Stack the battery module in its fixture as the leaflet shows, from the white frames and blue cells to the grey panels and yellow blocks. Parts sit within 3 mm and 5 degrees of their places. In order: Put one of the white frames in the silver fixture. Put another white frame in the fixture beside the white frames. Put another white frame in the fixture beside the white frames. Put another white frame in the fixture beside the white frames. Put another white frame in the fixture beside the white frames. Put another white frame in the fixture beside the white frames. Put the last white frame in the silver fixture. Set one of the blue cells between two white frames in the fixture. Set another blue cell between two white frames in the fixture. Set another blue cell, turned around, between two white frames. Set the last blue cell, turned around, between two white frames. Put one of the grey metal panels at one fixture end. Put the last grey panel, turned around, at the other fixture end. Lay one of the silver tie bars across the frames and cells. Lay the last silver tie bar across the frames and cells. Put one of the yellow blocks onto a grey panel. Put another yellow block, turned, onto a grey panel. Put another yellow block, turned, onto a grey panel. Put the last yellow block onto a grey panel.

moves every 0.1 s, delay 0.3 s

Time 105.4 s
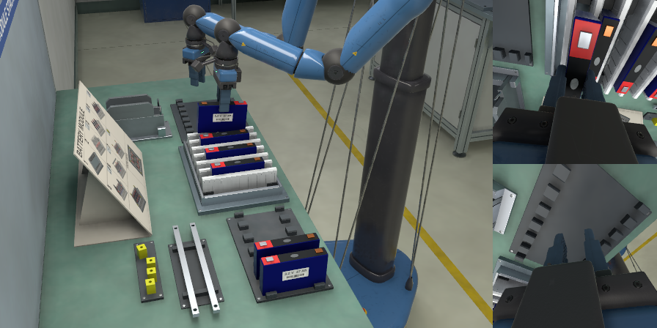C532 R459699698500600500553500585028e534659680 L483687625492600498525500403026e563644602

L501515500500500500500
L500512500
L500508500
L502506500
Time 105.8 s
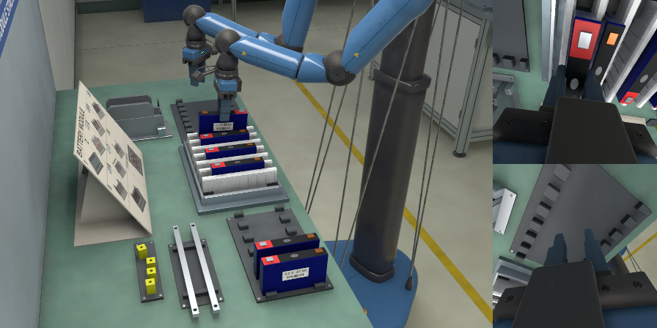C532 R459698698500600500553500585028e534659680 L483695625492600498525500403026e564645602

L504506501
L502507501501500498500
L498509500501500496500
L497511499501500495500
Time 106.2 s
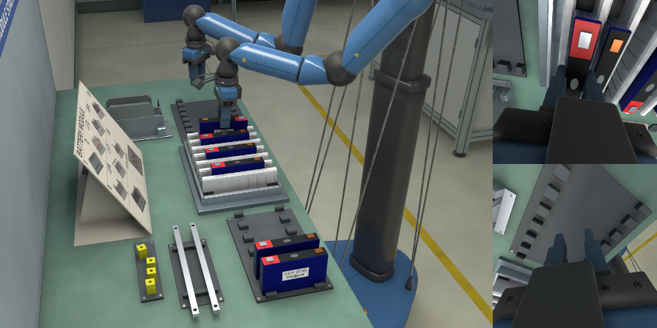C532 R459699698500600500553500585028e534659680 L483701625492600498525500403026e564645602

L497510499501500495500
L498504499501500497500
hold
L502500500
